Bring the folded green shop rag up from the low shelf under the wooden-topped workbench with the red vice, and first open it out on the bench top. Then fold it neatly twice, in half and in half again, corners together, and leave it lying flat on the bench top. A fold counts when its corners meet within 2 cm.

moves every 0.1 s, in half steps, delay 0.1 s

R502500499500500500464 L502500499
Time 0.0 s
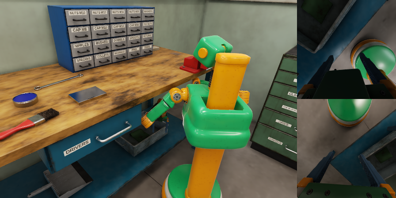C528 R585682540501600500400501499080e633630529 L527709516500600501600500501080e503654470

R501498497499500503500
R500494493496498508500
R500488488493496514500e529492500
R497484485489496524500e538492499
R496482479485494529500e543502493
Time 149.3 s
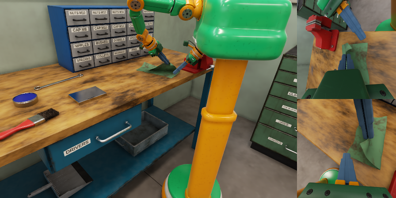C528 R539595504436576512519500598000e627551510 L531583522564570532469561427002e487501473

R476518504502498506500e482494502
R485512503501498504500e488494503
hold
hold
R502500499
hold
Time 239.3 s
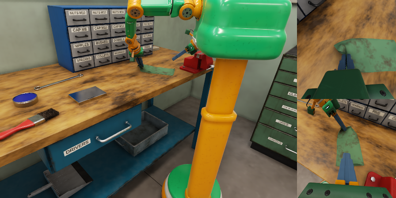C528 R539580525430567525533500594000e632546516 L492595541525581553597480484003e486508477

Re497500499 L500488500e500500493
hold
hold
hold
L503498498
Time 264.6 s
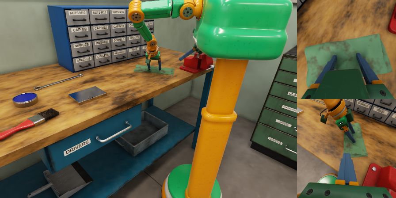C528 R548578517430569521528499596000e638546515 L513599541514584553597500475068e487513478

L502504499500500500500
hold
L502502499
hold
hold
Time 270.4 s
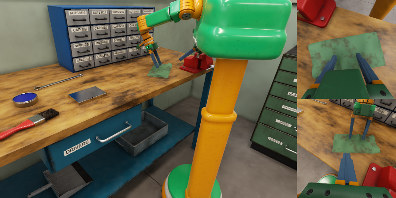C528 R548578517430569521528499596000e639546515 L519594541545588486471500404060e496527501

L479514519503492508500
L488518510503496505500
L495518503
L497512499
hold
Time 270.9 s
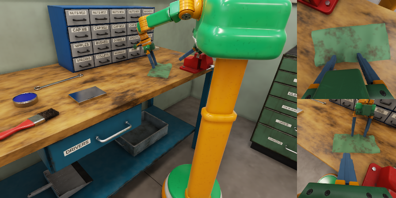C528 R548578517430569521528499596000e639546515 L514598546540591491478500403063e498528503

hold
hold
L503502498
L502504496
L502506496
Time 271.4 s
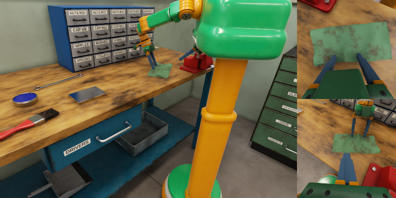C528 R548578517430569521528499596000e639546515 L514599546540591491478500403063e499529504

L502506499
L502504499498500501497
L502504499498500501496
L502504496500500500506
L501502494
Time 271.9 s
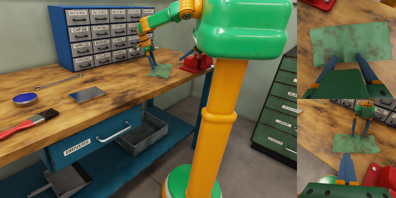C528 R548578517430568521528499596000e639546515 L514599547540591491478500402059e500529504

L501502494498500501504
L500502493
L502502492500500500504
L502502492
L502500492498500501504
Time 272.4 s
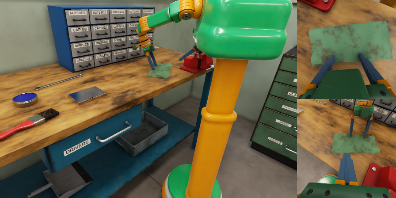C528 R548578517430569521528499596000e639546515 L513599546540591492478501402073e499529503

L502500492
hold
L501502494500500500497
hold
hold
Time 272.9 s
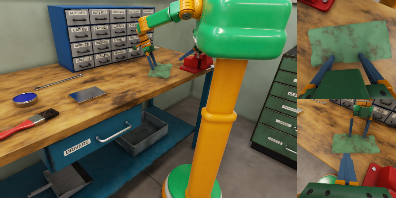C528 R548578517430569521528499596000e639546515 L513599545540591492478501402074e498529502

hold
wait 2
R496502498500498500520 L502496496498500501495
R488508493499498498540 L502488492498500501490
R473518489501498497540 L500480481501500502490
R462526482501496494522 L496472469503498501484
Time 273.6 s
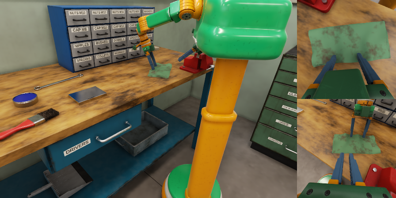C528 R547579517431569520527500596026e637546515 L513598544540591491478500402064e497528501

R451532477502494492500 L494472451503498501500
R446536473502494492500 L492476433506498501500
R452538474502494492500 L488486419506498501500
R460536479502494492500 L486494413504498499500
R471534485503496493500 L488504419
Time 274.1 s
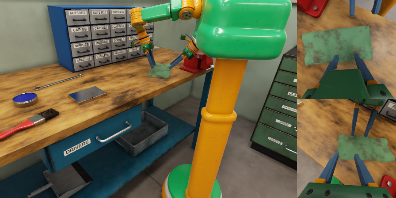C528 R533588511435574518523496597048e622548512 L510593531537593496480504402048e488518485

R479534490504496495500 L488512431502500499500
R488534493 L491518451
R495530496 L495520467
R501522497499500498500 L498518482
R502516496 L501512490
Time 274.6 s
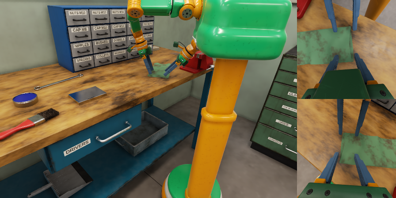C528 R528597509437576518520493598048e615549508 L507596515538593499480507402048e486508477

hold
hold
hold
R502502499 L502502499
R502510499 L502508499
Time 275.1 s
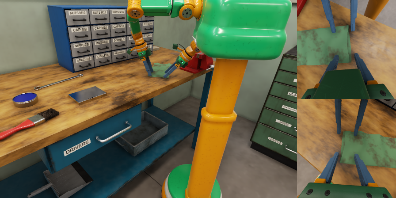C528 R528599509438577518520493598048e615549508 L507598514538593498480506402048e486508477

R502512499 L503510498
R502512499 L503510498
R502510499 L502508499
L499506498
R503508501502500499494 L498508501502500499494
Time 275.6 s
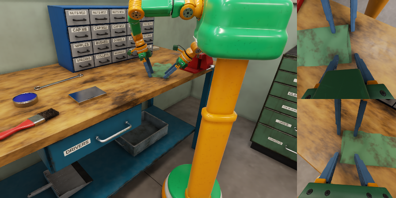C528 R528601509437576517520494598047e615550507 L508600514538593498480506402048e486510478

R502506503503500498500 L499506503503502501500
R504506509505500497493 L501506509504502499492
R504506514 L500506512503500501500
R505506518503500498490 L503504515503500501490
R506506520505500497490 L504504517506500501490
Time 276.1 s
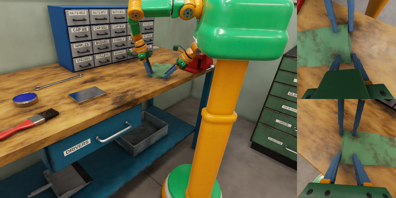C528 R528601509437576518519492598027e615550507 L507600514538592500480508402026e486511478

R504506517506502498493 L503506515504500499494
R503506515506502498500 L503506512504500499500
R504508517506502498490 L503504515504500499492
R503506519506500498500 L503504515506500498500
R503506519508500497492 L503506515508500497496
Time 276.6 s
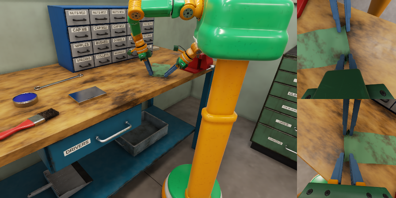C528 R528601510437575521519488597016e614547511 L508600516539592503480512403012e486511478

R502506518509502496500 L503506512509500499500
R503506512 L501506509507500500495
R502506513 L501504509504500499500
R503506512501500497495 L501504509
R504506514 L501506509
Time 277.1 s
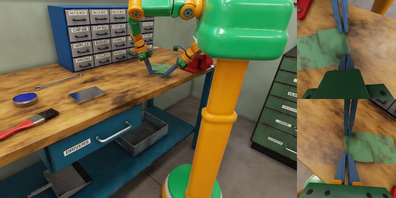C528 R529601513439575525519484597002e612543513 L508600518540591509480518404002e486510478

R504508509
L501504504
hold
hold
Re492488505
R503506501 L501504502
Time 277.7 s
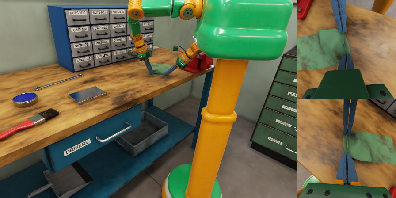C528 R529601514438575525519483597002e612543514 L508600519540591509480518404002e486510478

R502504496496500501500 L499502496497498502500
R501502490492500503500 L499502491492498503500
R499502484492498503500 L497502485491500501500
R498500479494498502500 L497500481492500503500
R497500478492498503500 L497500478492498503500
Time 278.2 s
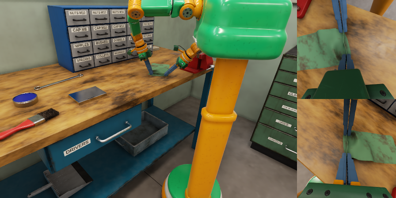C528 R528601512437574522519487597002e612542514 L508600518539592505480514403002e486509478

R497502478 L497500478494498502500
R500502481 L497500481
R501500483 L498502482
R499502484 L499500484
R500502488 L500500488
